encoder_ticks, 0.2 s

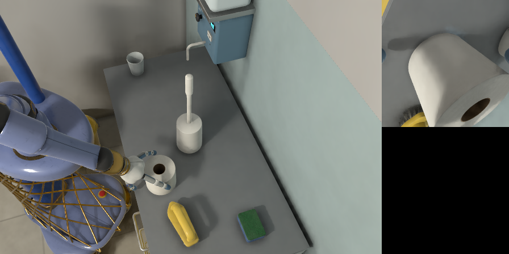R joints 44 38 47 134 -24 0 -33, 472 87 69, 35 40 -85, 55 64 53, 142, tips 0 -82 147, 71 41 147, -71 41 146. Torso joints 594. Camera 831 -326 1161, -25 50 -83, 89 45 0
2549,2476,2583,3572,1770,2044,1673,142,0,-82,147,71,41,147,-71,41,146,594

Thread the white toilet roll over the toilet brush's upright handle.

2547,2476,2581,3572,1770,2043,1673,131,0,-71,147,62,36,147,-61,36,146,594
